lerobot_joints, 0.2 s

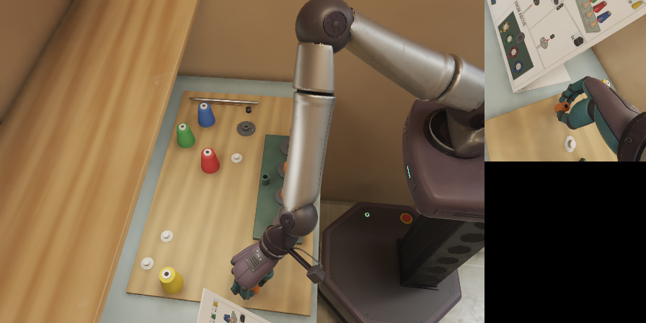R joints 0 64 46 106 51 -31 -83, 471 327 855, 0 0 -100, 77 64 0, 16, tips 15 31 124, 24 62 125, 6 62 125, -10 42 56, -22 42 51. Torso joints 746. Base. Camera 420 578 1758, 11 -54 -83, -99 -13 -5
{"j1.pos": 0.1, "j2.pos": 63.9, "j3.pos": 46.1, "j4.pos": 106.2, "j5.pos": 50.7, "j6.pos": -30.7, "j7.pos": -83.2, "grip.pos": 17, "thumb_x.pos": 15.3, "thumb_y.pos": 31.2, "thumb_z.pos": 123.9, "index_x.pos": 23.5, "index_y.pos": 61.9, "index_z.pos": 125.1, "middle_x.pos": 5.6, "middle_y.pos": 62.2, "middle_z.pos": 125.2, "ring_x.pos": -10.4, "ring_y.pos": 41.9, "ring_z.pos": 56.1, "little_x.pos": -22.0, "little_y.pos": 42.1, "little_z.pos": 50.8, "t1.pos": 746.0, "forward.pos": 0.0, "left.pos": 0.0, "turn_left.pos": 0.0}

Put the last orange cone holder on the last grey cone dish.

{"j1.pos": 5.0, "j2.pos": 59.9, "j3.pos": 48.5, "j4.pos": 111.9, "j5.pos": 52.3, "j6.pos": -34.4, "j7.pos": -79.6, "grip.pos": 1, "thumb_x.pos": 16.3, "thumb_y.pos": 43.1, "thumb_z.pos": 120.8, "index_x.pos": 22.6, "index_y.pos": 56.8, "index_z.pos": 124.0, "middle_x.pos": 6.3, "middle_y.pos": 56.1, "middle_z.pos": 123.2, "ring_x.pos": -10.7, "ring_y.pos": 42.1, "ring_z.pos": 56.0, "little_x.pos": -21.6, "little_y.pos": 42.1, "little_z.pos": 50.6, "t1.pos": 745.7, "forward.pos": 0.1, "left.pos": -0.1, "turn_left.pos": 0.0}
